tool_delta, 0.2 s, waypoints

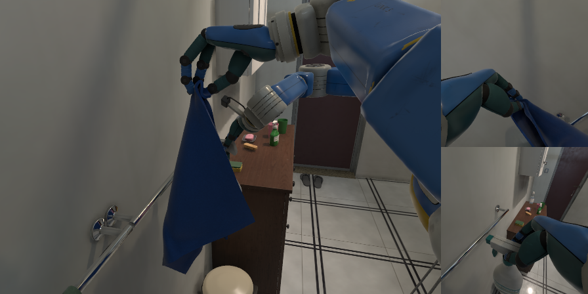R 10 316 759, -55 82 14, 24 -1 97, 18, tips 14 28 124, 18 61 125, 4 61 125. L -35 88 444, -56 81 15, 79 58 -21, 2, tips 15 -37 124, 22 -52 126, 4 -55 124. Base. Camera 715, -1 39 92, 100 2 0

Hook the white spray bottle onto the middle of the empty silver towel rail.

R504499500500500500485t505530489i502480491m500492497 L500501499500500500498t504472487i497525487m500505497 B500500500
